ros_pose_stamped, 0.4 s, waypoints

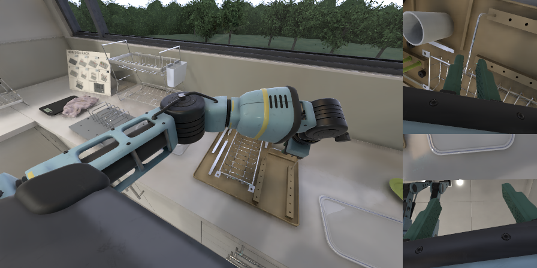R 354 -381 1107, 0 0 -100, 20 -98 0, 90. L 597 -96 981, 42 0 -91, -91 2 -42, 20. Base. Head 26 43. Camera 173 37 1350, 65 33 -68, 45 -90 0
right_pose: {position: {x: 0.3537, y: -0.3812, z: 1.1074}, orientation: {x: -0.995, y: -0.102, z: 0.001, w: 0.001}}
right_gripper: {position: 0.0895}
left_pose: {position: {x: 0.5972, y: -0.0965, z: 0.9812}, orientation: {x: -0.684, y: 0.696, z: -0.153, w: 0.155}}
left_gripper: {position: 0.0196}
base: {forward: 0.0000, left: 0.0000, turn_left: 0.000}
head: {pan: 0.462, tilt: 0.752}

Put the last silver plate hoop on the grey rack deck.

right_pose: {position: {x: 0.3536, y: -0.3815, z: 1.1074}, orientation: {x: -0.995, y: -0.102, z: 0.001, w: 0.002}}
left_pose: {position: {x: 0.6149, y: -0.0973, z: 0.9424}, orientation: {x: -0.687, y: 0.693, z: -0.156, w: 0.154}}
base: {forward: 0.0000, left: 0.0001, turn_left: 0.000}
